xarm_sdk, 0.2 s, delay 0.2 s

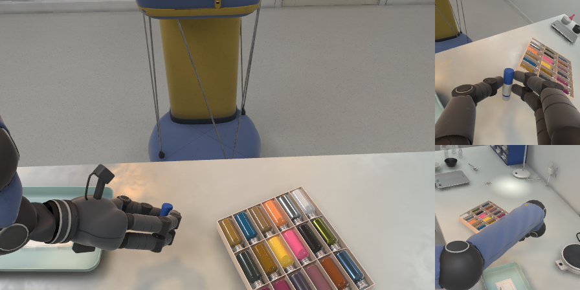R 854 -87 88, -38 64 -67, 69 68 26, 15, tips 0 -18 176, 15 20 178, -15 19 178. Camera 1191 -4 666, -66 4 -75, 5 100 0
arm.set_servo_cartesian([854.0, -87.2, 88.3, 158.6, -44.0, 149.8])
arm.set_gripper_position(84)
arm.move_thumb(0.0, -18.4, 176.3)
arm.move_index(15.2, 19.7, 177.8)
arm.move_middle(-15.2, 18.5, 178.0)

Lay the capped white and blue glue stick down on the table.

arm.set_servo_cartesian([850.7, -87.3, 89.2, 162.8, -29.5, 157.4])
arm.set_gripper_position(2)
arm.move_thumb(0.0, -9.9, 173.3)
arm.move_index(15.2, 13.2, 175.9)
arm.move_middle(-15.2, 11.0, 175.4)
